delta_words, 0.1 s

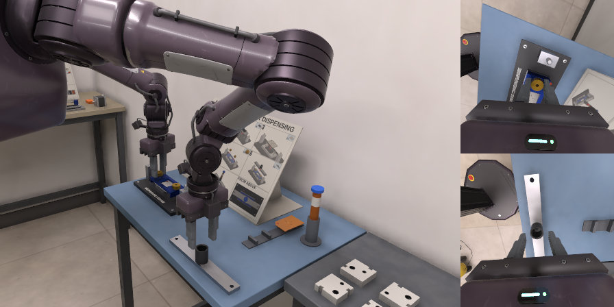R -46 495 727, 0 100 1, 77 0 64, 46. L -215 507 1112, 0 100 0, 61 0 80, 25. Base. Camera 565, 1 36 93, 100 -4 0

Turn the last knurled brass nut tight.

R right 0 L up 1 cw 11 open 15 B500500500
